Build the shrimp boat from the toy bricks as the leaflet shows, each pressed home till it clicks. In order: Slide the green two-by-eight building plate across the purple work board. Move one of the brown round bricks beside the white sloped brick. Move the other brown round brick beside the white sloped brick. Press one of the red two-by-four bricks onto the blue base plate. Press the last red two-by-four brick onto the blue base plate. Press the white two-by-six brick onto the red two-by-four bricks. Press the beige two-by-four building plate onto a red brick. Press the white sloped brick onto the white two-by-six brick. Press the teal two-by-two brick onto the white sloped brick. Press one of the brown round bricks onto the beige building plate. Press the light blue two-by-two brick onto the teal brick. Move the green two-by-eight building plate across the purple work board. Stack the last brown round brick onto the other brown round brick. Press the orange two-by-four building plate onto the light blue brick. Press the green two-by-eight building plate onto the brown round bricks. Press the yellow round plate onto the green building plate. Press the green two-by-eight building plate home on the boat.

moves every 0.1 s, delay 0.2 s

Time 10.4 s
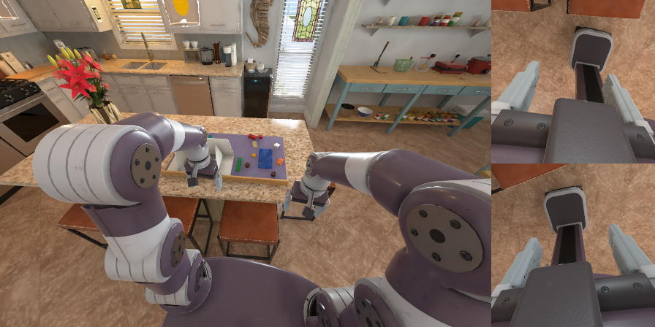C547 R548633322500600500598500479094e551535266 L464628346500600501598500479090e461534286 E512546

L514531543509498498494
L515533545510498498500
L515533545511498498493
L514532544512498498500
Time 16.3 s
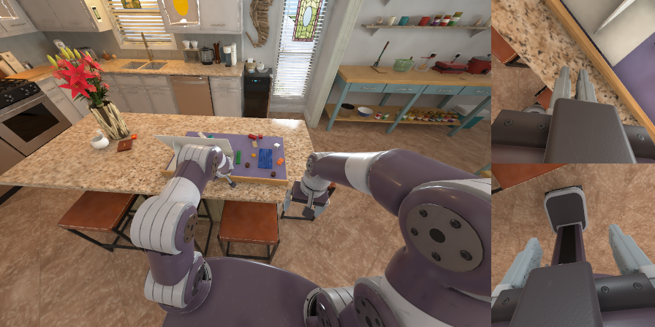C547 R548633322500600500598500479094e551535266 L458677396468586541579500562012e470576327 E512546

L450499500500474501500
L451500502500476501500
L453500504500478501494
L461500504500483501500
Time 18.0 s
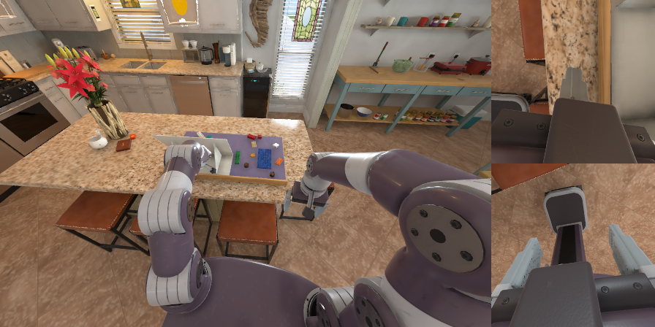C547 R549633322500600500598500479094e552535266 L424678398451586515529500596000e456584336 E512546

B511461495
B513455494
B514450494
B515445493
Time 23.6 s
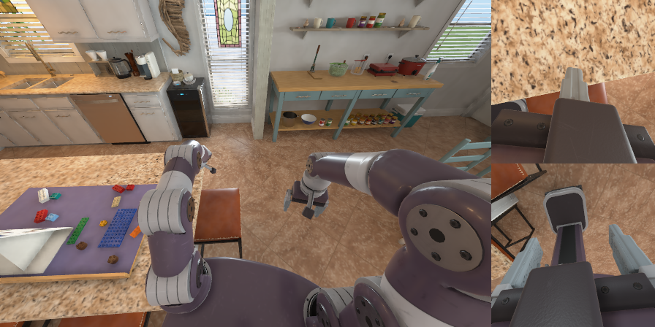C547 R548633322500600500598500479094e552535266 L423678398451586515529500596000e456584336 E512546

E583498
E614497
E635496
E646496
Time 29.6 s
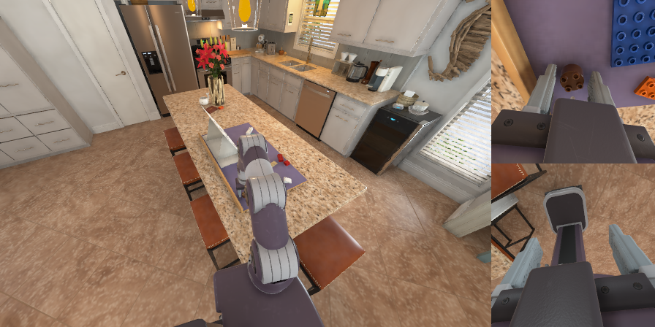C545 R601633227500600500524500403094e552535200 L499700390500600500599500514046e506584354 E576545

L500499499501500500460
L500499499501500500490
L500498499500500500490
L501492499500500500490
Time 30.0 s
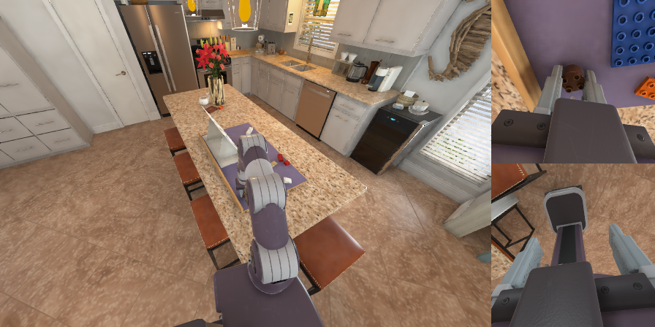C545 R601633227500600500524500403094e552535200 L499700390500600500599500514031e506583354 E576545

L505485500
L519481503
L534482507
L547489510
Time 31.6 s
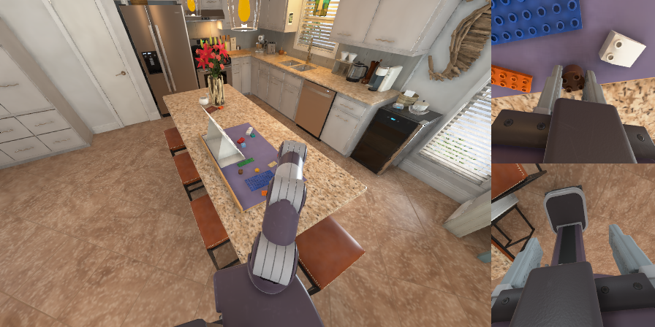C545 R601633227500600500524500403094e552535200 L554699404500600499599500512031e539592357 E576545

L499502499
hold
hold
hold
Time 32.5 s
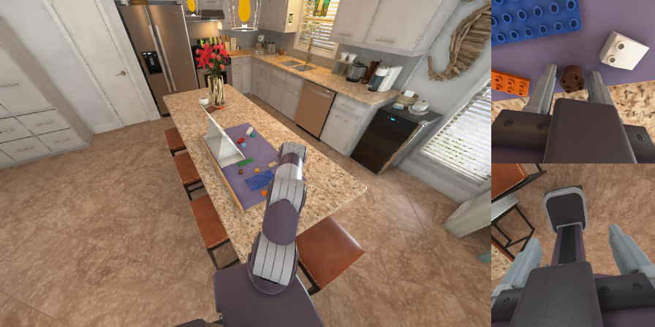C545 R601633228500600500524500403094e552535200 L555701404500600500599500512046e540594357 E576545

L499485497
L494476500501500500500
L483470505502499500504
L469472512504499501500
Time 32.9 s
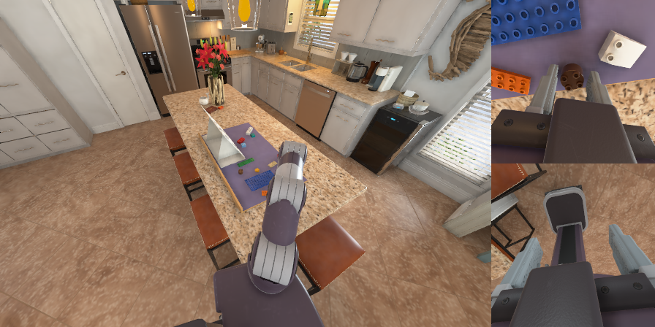C545 R601633227500600500524500403094e552535200 L555699404500600500599500512042e540592356 E576545

L456481518506498501500
L449490522507498501500
L449495524507498502500
L449497525508498502504
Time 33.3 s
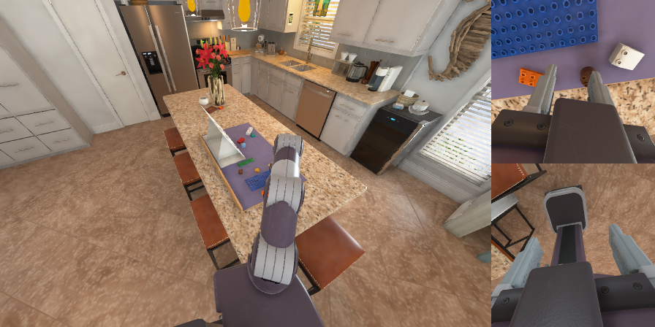C545 R601633228500600500524500403094e552535200 L543688409499600506599500513046e532584356 E576545

L447498526509497502500
L445497525509497502500
L443495523508498502500
L446496521507498502500
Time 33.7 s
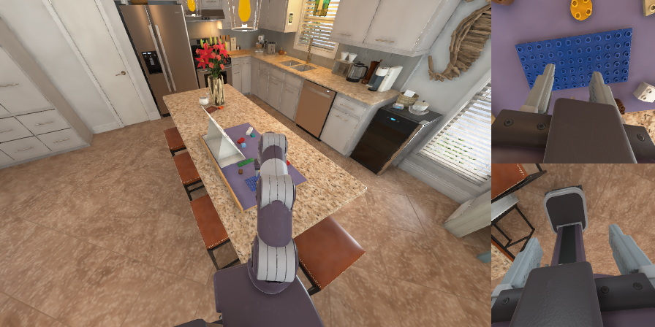C545 R601633227500600500524500403094e552535200 L521687420497599517599500517050e521585357 E576545

L452500520506498502500
L464504517505499501505
L478507511
L490508504502500501497
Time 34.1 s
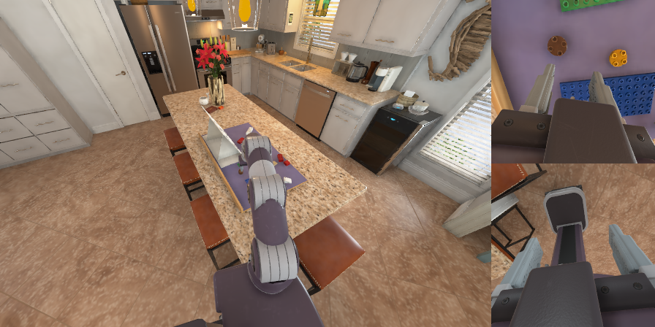C545 R601633227500600500524500403094e552535200 L500686430495596526598500519050e509589359 E576545

L497506501
L500504499
hold
hold
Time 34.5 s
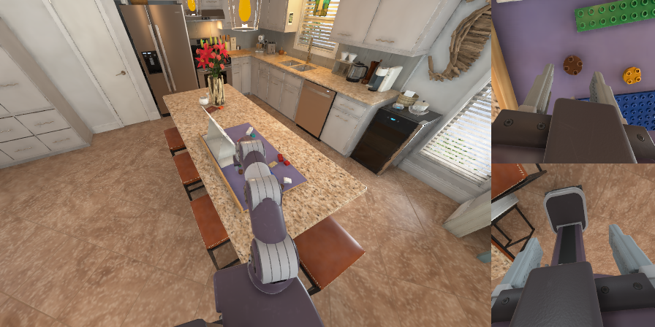C545 R601633227500600500524500403094e552535200 L493690433494596529598500519052e506594360 E576545

hold
hold
hold
L500503500500500500497
L500508502500501500504
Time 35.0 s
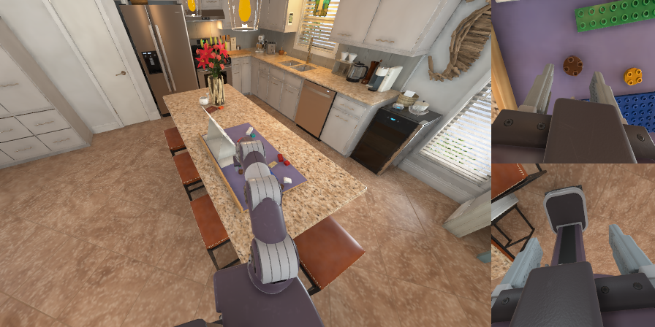C545 R601633227500600500524500403094e552535200 L493690433494596529598500519052e506595360 E576545

L499514504
L499517505500502500500
L499516504
L499511503
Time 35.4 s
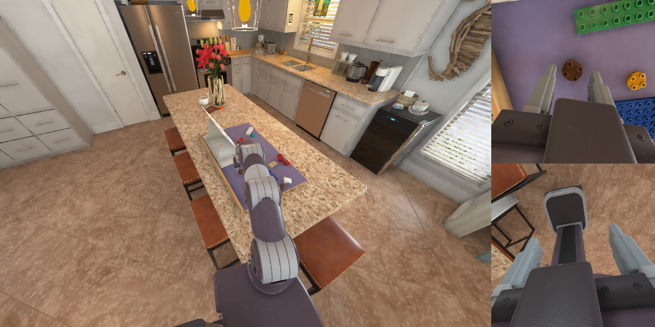C545 R601633227500600500524500403094e552535200 L493695435495596528598500518046e506599361 E576545

L499506501
L499503499
hold
hold
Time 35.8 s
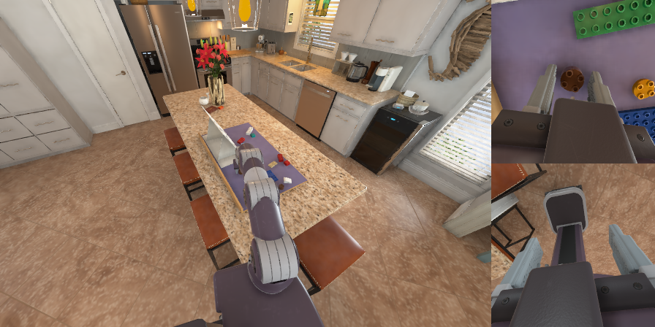C545 R601633227500600500524500403094e552535200 L493700436495596528599500517046e505605362 E576545

L500499499500500500460
L500499499500500500460
L500499499500500500460
hold
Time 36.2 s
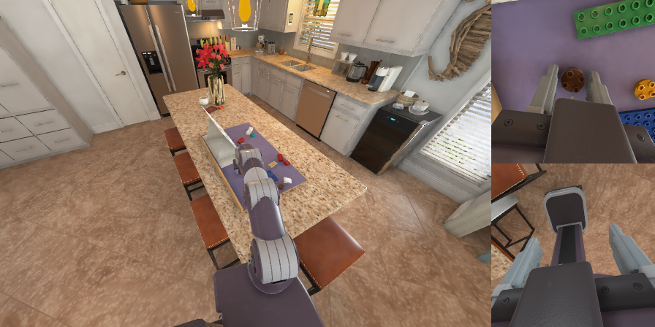C545 R601633227500600500524500403094e552535200 L493700436495596529598500517030e505606362 E576545

L501497499
L502491498
L505484498
L518478498
L534477497
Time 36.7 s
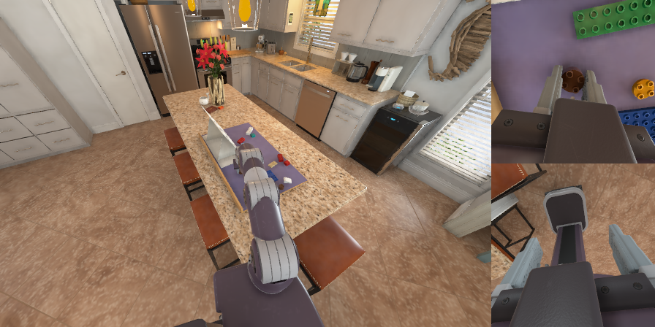C545 R601633227500600500524500403094e552535200 L493699436495596529598500517030e505604362 E576545

L547483497500501500500
L554491498500502500500
L557496498
L558499497500502499500
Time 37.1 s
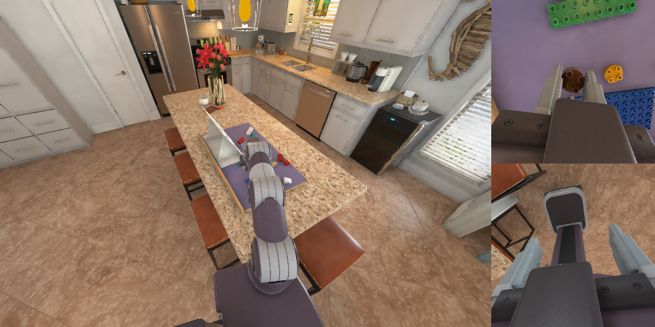C545 R601633227500600500524500403094e552535200 L506691435495596529599500517030e513596361 E576545

L558500496500502499500
L559500496500502499500
L559500497
L558502498500502500500
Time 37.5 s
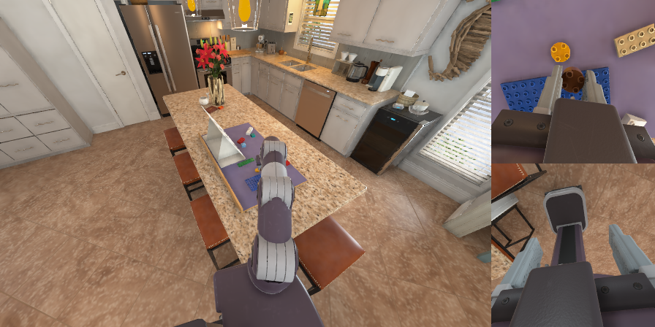C545 R601633227500600500524500403094e552535200 L530690434495596529599500514030e526595361 E576545

L550508498
L538515497
L522517498
L509514500501501499500
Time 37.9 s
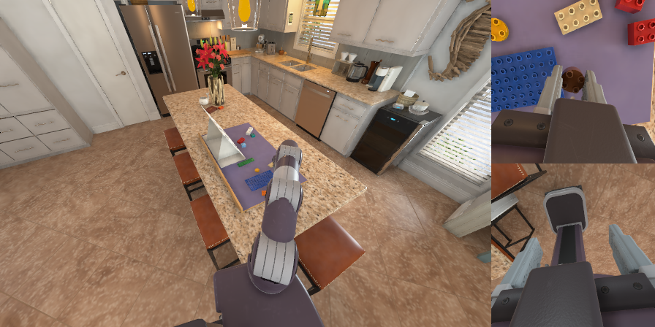C545 R601633227500600500524500403094e552535200 L552691434496596528599501513030e540601360 E576545

L501509500
L499506499
L498503499
L498502499
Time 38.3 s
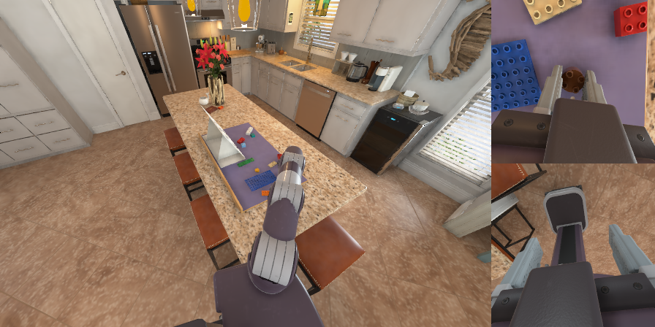C545 R601633227500600500524500403094e552535200 L560699434496596529599500512030e543608360 E576545

hold
hold
hold
hold
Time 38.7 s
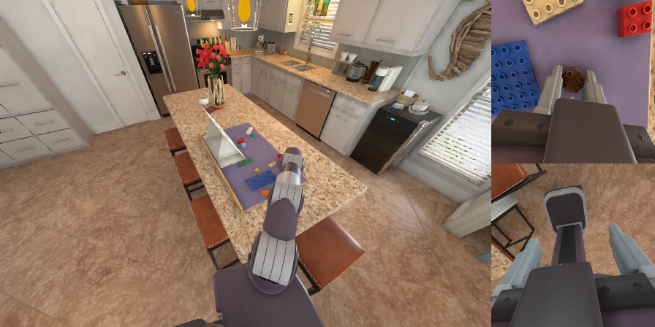C545 R601633227500600500524500403094e552535200 L560700434497596529599500512030e543610360 E576545

hold
L498498498
hold
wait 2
L500498499500500500514
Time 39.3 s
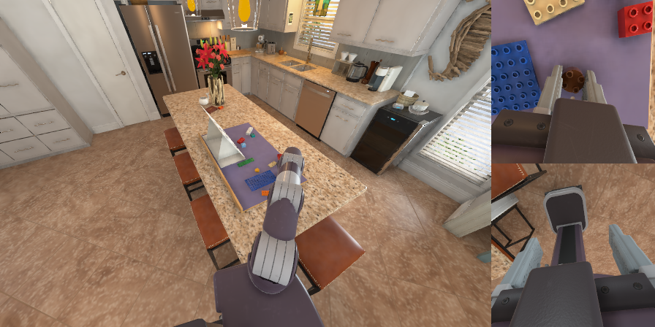C545 R601633227500600500524500403094e552535200 L559700434497596529599500512030e543609360 E576545

L500498499500500500512
hold
L499499498
L499498498
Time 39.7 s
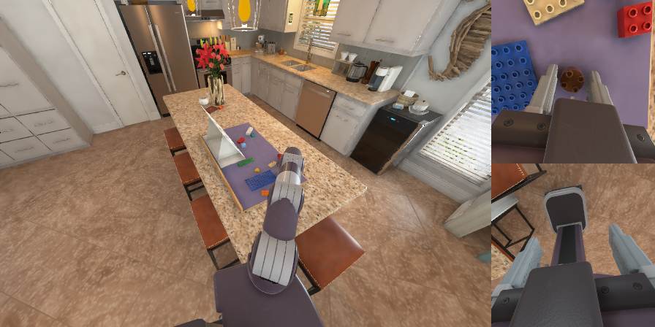C545 R601633227500600500524500403094e552535200 L560700434496596529599500512042e543609360 E576545

L499492498
L500483497499500500500
L498472492496500499500
L494464485492500499500
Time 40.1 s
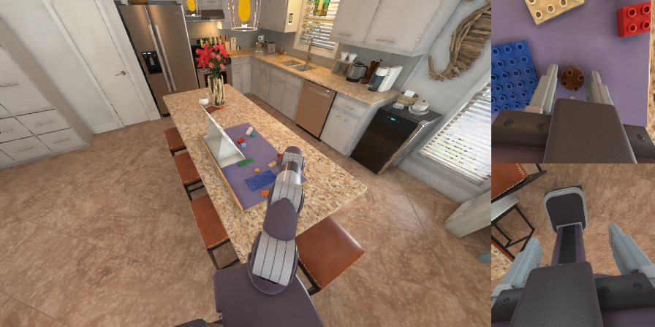C545 R601633227500600500524500403094e552535200 L559698433496596529599500512042e543608360 E576545

L491460474487500498500
L489461464484500498500
L489466460484500498500
L490471462486500499500
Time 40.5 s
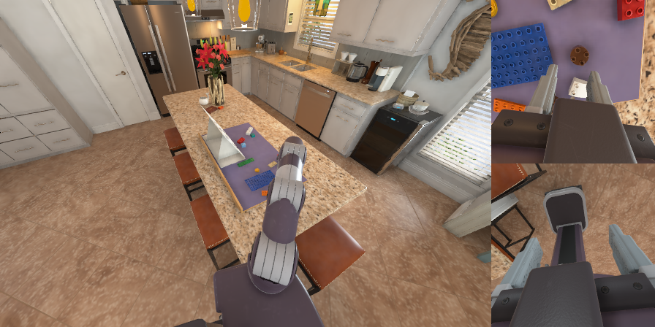C545 R601633227500600500524500403094e552535200 L557684426498599516599500512042e541596358 E576545

L493484473491500499500
L496497484
L498502493
hold
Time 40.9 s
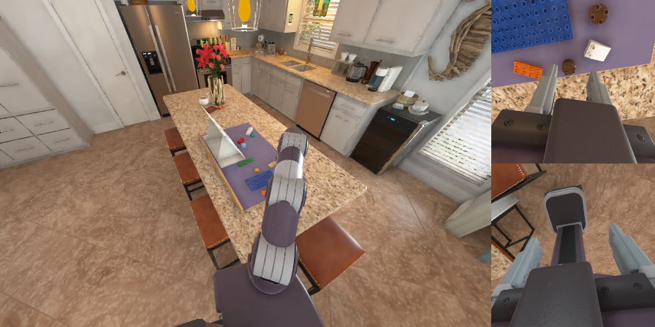C545 R601633228500600500524500403094e552535200 L554675413500600501599500511042e538583355 E576545

hold
hold
hold
B504495501
B511486503
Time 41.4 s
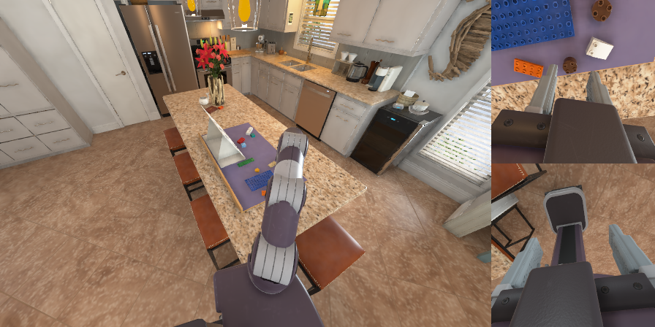C545 R601633227500600500524500403094e552535200 L554676412500600500599500511042e537582354 E576545

B519476505
L504497495500500501500 B525467506
B532459508
B536454509
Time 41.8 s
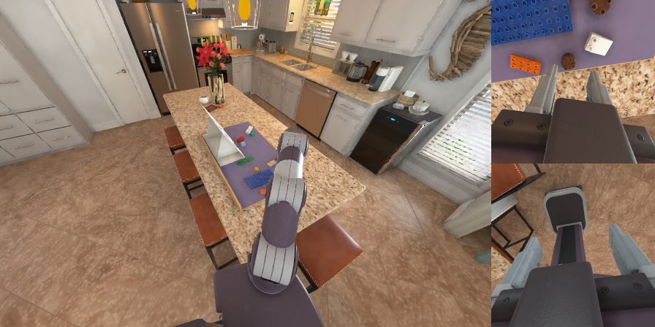C545 R602633226500600500524500403094e554535198 L555676411501600500599499512042e540582353 E576545

B539450510
B541448510
B540449510
B538451509
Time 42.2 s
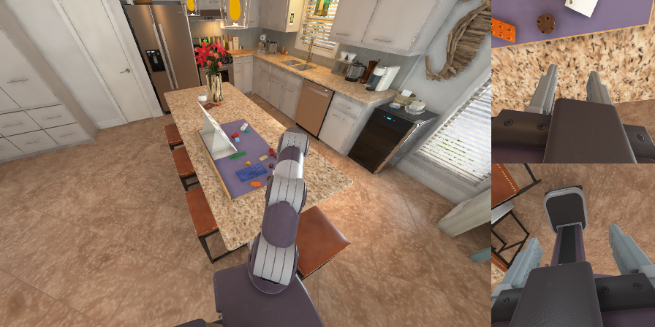C545 R601633227500600500524500403094e552535200 L554675412500600500599500512042e538582354 E576545

B535456509
B530462508
B524469506
B516478504
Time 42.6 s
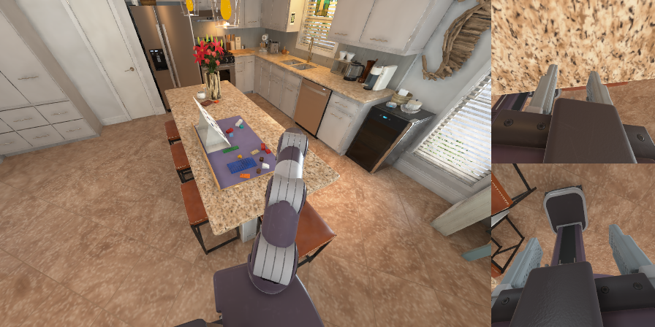C545 R601634228500600500524500403094e551535201 L553675413500600500599500512042e536583356 E576545

B508489502
B504497501
B505499502
B510497506
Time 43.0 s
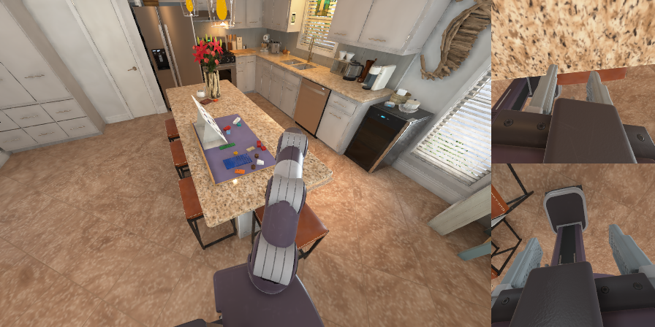C545 R600634228500600500524500403094e550535201 L553675413499600500599501512042e535583356 E576545

B516495509
B522494511
B527493514
B532491517
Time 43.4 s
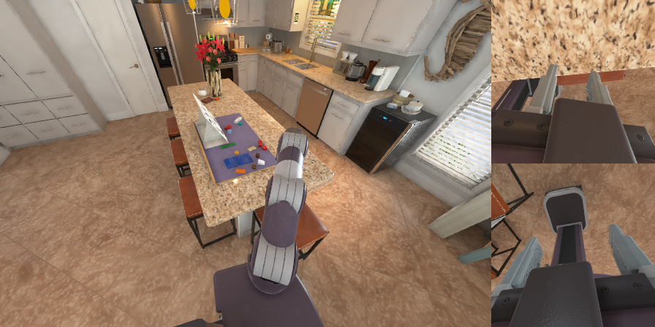C545 R602633227500600500524500403094e554535199 L555676412500600500599500512042e539583354 E576545

B536489519
B541488522
B546488525
B550487526
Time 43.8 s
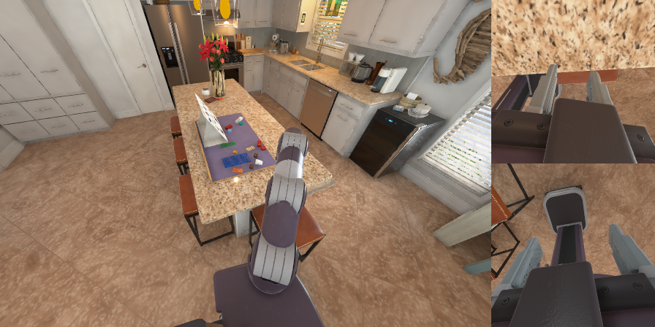C545 R601633227500600500524500403094e552535200 L554676412500600500599500512042e538583355 E576545

B554485528
B557484530
B561483532
B563483534
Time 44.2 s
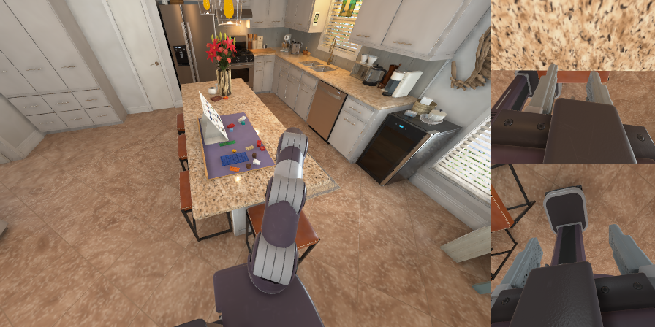C545 R601633227500600500524500403094e552535200 L554676412500600500599500512042e538583355 E576545

B565483535
B569482536
B571481537
B571481537
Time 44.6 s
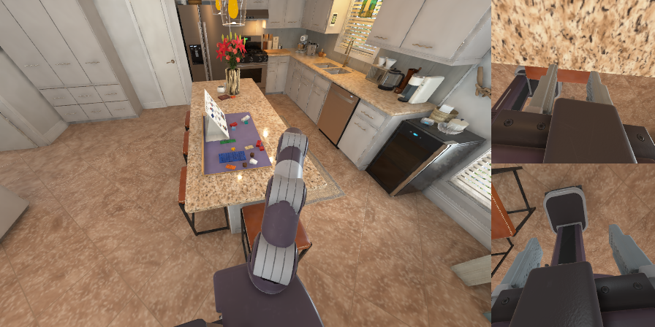C545 R601633228500600500524500403094e552535200 L554675412500600500599500512042e538583355 E576545

B572481538
B572481538
B574480539
B572481538
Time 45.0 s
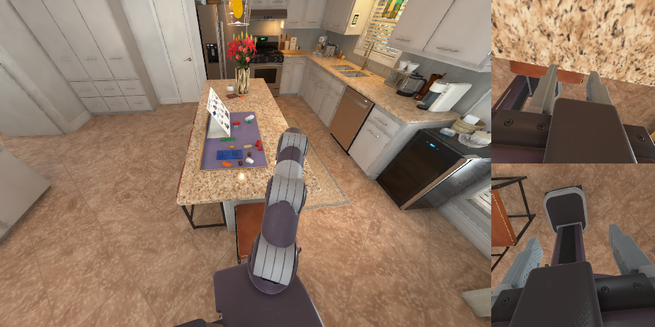C545 R601633228500600500524500403094e551535200 L554676412500600500599500512042e537583355 E576545

B572481538
B571481537
B570481537
B567482535
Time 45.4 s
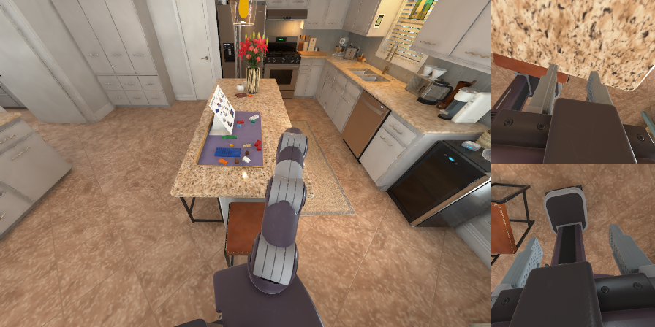C545 R601633228500600500524500403094e552535200 L554676412500600500599500512042e537583355 E576545

L499499499 B564483534
B561484533
B559484531
B555485529
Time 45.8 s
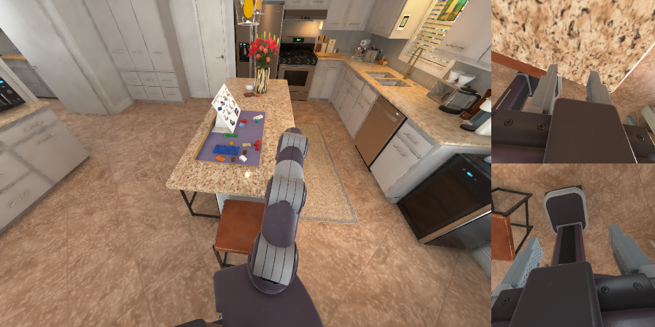C545 R601634228500600500524500403094e555535201 L553676412500600500599500512042e539583355 E576545

B551486527
B547487525
B543488523
B539489521
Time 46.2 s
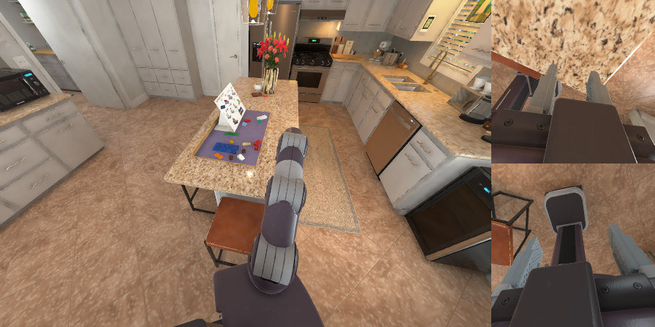C545 R601633228500600500524500403094e551535200 L553676412500600500599500512042e537583355 E576545

B534490518
B529492515
B523493512
B518495509
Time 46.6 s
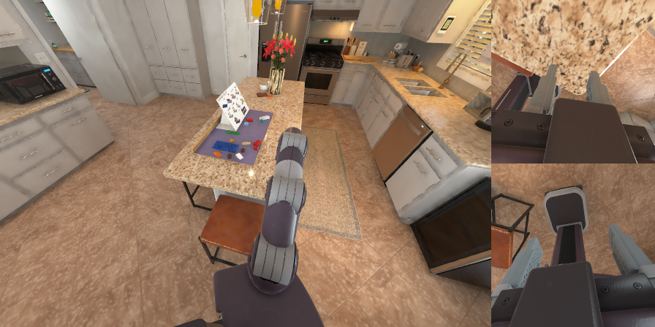C545 R601633227500600500524500403094e551535200 L553676412500600500599500512042e537583355 E576545

B513496507
B507498504
B503499502
B505501503
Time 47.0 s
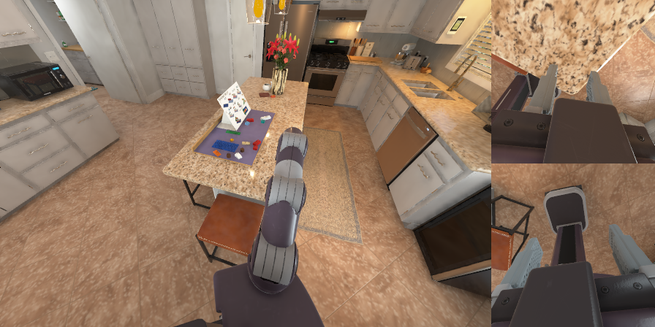C545 R601633227500600500524500403094e552535200 L553676412500600500599500512042e537583355 E576545

B510501507
B516502511
B522502515
B528503519
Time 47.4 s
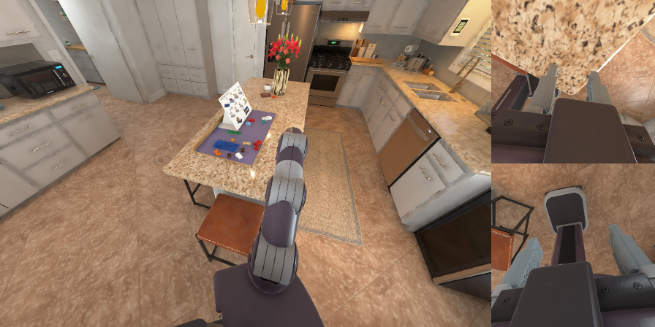C545 R602633228500600500524500403094e553535200 L554675413500600500599500512042e539583355 E576545

B534504523
B540505527
B545506531
B549506534
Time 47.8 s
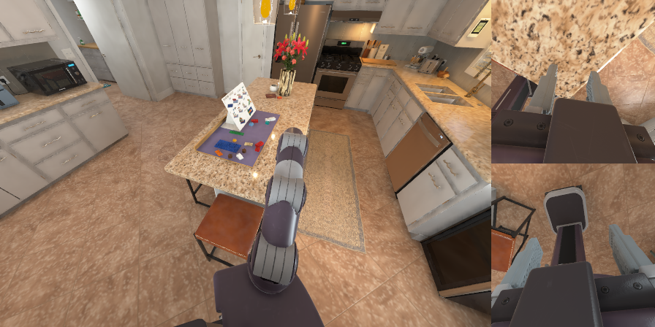C545 R601633228500600500524500403094e555535201 L554676412500600500599500512042e539583356 E576545

B553507536
B558507539
B561508541
B564509544
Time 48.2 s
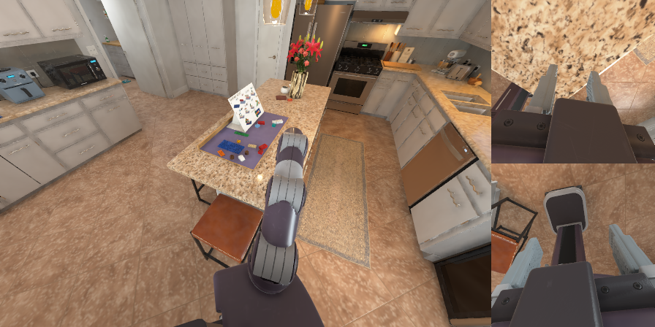C545 R601633228500600500524500403094e552535200 L554676412500600500599500512042e538583355 E576545

B566509545
B568509546
B571510548
B571510549
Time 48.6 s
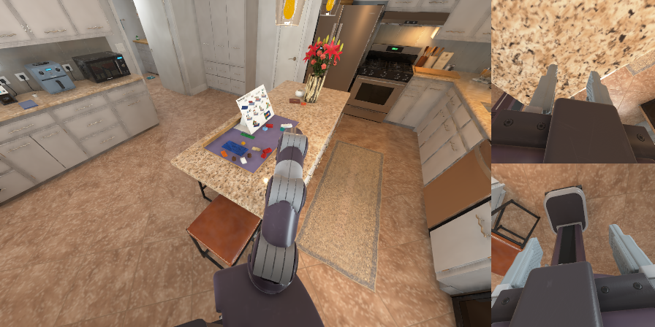C545 R601633228500600500524500403094e552535200 L554676412500600500599500512042e537583355 E576545

B571510549
B571510548
B570510548
B569510548
